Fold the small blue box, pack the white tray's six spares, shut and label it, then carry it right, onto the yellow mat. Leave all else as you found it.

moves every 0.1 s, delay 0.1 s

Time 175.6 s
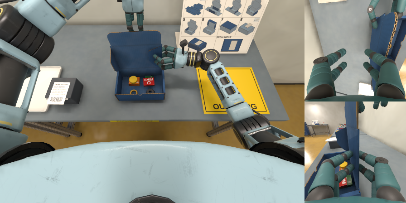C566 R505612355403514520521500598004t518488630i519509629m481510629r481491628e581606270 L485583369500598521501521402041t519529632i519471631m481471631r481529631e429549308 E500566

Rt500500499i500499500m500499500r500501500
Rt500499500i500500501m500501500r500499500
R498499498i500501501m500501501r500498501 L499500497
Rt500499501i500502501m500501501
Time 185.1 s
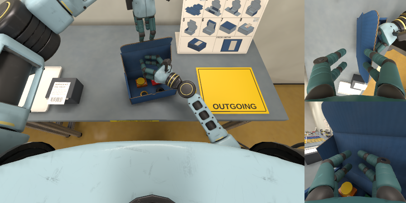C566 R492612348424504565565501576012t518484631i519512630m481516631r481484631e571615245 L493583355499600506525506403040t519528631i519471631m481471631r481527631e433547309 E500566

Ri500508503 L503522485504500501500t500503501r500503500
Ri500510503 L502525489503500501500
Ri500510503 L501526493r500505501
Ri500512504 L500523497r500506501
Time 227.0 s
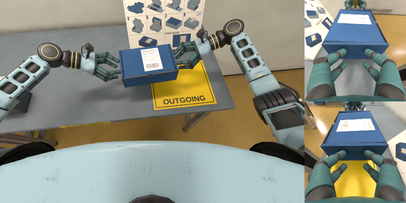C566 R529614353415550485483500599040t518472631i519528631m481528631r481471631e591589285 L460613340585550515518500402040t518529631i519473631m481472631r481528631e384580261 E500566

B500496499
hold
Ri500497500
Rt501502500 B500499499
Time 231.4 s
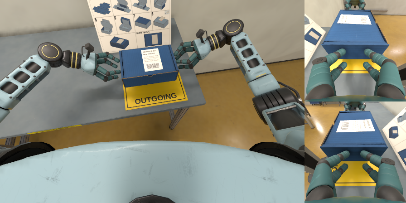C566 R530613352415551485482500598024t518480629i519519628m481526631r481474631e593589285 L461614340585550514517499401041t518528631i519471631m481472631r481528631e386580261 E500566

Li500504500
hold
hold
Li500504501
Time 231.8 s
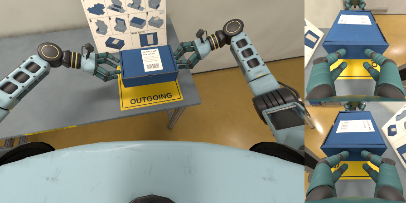C566 R529614352415550485482500598026t518478630i519520629m481526631r481474631e591589285 L460614340585550515517500401041t518529631i519471631m481472631r481528631e384580261 E500566

hold
Lt501497501i500505500
hold
hold
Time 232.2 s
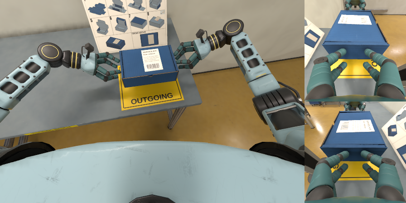C566 R529614352415550485482500598026t518478630i519520628m481526631r481474631e591589285 L460613340585550515518500402041t518529631i519472632m481472631r481528631e384580261 E500566

Lt501497500
hold
Li500503500
hold
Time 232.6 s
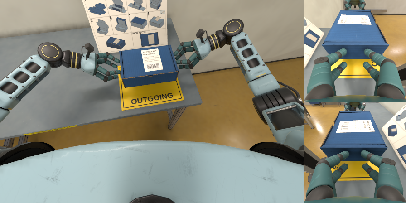C566 R529614352415550485482500598026t517478630i519520628m481526631r481474631e591589285 L460614340585550515517500401039t518528632i519473631m481472631r481528631e384580261 E500566

R494503497 L506503499t502497499i500502500
R494517497 L506517499
R494532497 L506532499
R494542497 L506542499
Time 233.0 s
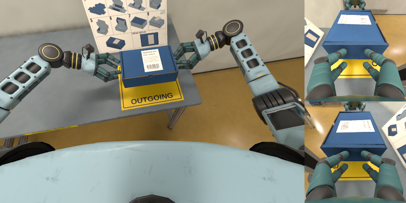C566 R529615353415550485482500598026t518478630i519520628m481526631r481474631e591589285 L460615340585550515517500401039t519528631i519473631m481472631r481528631e384581261 E500566

R494544498 L505544499t501498500i500502499
R494541497 L506541499
R494536497 L506536499
R495529497 L506529499t501499500i500501500
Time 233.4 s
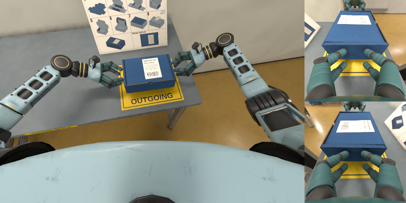C566 R529629353415550485482500598026t518478630i519521629m481526631r481474631e587592285 L460629340585550515517500401039t519527631i519473631m481472631r481528631e388587261 E500566

R494523497 L505522499
R495516497 L505515499
R494511497 L505510499t501499501
R495506498
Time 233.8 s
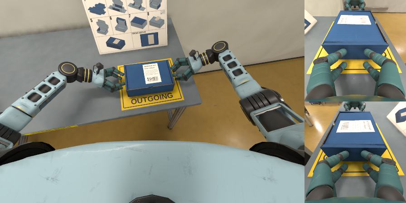C566 R529638352415550485482500598027t518478630i519521628m481526631r481474631e584593286 L460638340585550514517500401038t519527630i519473631m481472631r481528631e391590261 E500566

hold
Lt501500501i500500501
Lt501501501
hold
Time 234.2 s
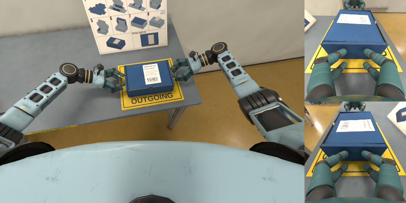C566 R529639353415550485482500598029t518477630i519522629m481526631r481474631e583593287 L460639340586550514517500401037t519527631i519473631m481472631r481528631e392591262 E500566

Lt501501501i500499500
R503493495500501498500 L499492495500498502500
R516478488500504495500 L488478487499497504500t501502501i500498500
R525461481501506492500 L482461477498495508500
R527448473501507490500t501498500i500503501m500502500r500498500 L482448469498494510500t499501500
R523445465501508488500e552484464 L489445461497493512500e462433477
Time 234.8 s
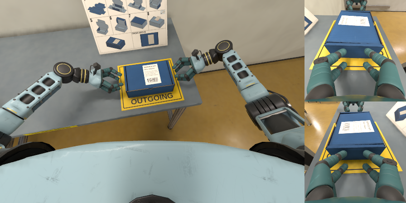C566 R533634349417554488486501599037t518473631i519526630m481526631r481474631e590594280 L457633336583553516520499402040t520528632i519472631m481472631r481528631e386585256 E500566

R520448459501508488500 L494448456497492512500t499500499
R517456456501507489500 L499456454496493511500
R514465457500506491500 L502465454497494509500
R510475463500504493500 L504475461497496507500
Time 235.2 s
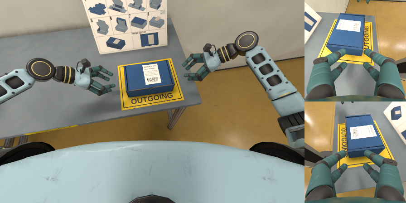C566 R540617339424565497496500600040t519472631i519528631m481528631r481472631e608588268 L454616324573565522529500404041t519528631i519472631m481472631r481528631e374561249 E500566

R507483472499503495500 L503484471498497505500
R504490482 L502491482
hold
L500499496499500500500
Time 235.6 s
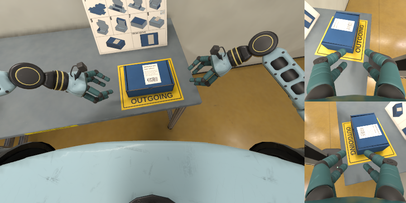C566 R543610329429571501501500600040t519472631i519528631m481528631r481472631e616581261 L454610314567571524534500406041t519529631i519472631m481472631r481528631e373542246 E500566

hold
hold
hold
hold
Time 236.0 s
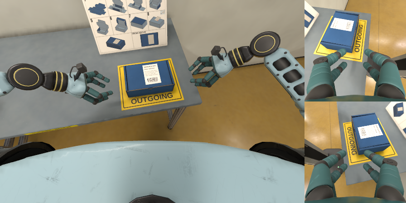C566 R543610328429571500501500600040t519472631i519528631m481528631r481472631e616581260 L454610313567571523534499406041t519529631i519472631m481472631r481528631e373540245 E500566

hold
hold
hold
hold
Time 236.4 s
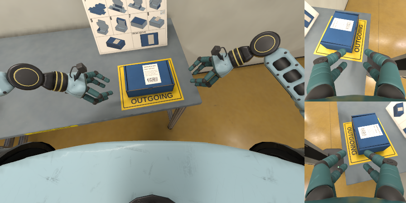C566 R543610328429571500501500600040t519472631i519528631m481528631r481472631e616581260 L454610313567571523534499406041t519529631i519472631m481472631r481528631e373540246 E500566

hold
hold
hold
hold
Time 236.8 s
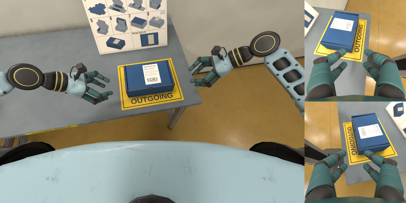C566 R543610328429571500501500600040t519472631i519528631m481528631r481472631e616581260 L454610313567571523534499406041t519529631i519472631m481472631r481528631e373540246 E500566

done
